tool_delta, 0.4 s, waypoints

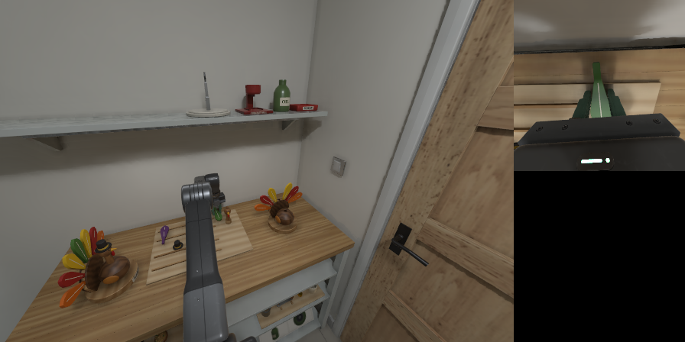R -247 680 852, 0 100 0, 90 0 44, 31. Base. Camera 1569, 0 42 91, 100 0 0

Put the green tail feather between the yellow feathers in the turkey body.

R475458489500500500494 B500500500
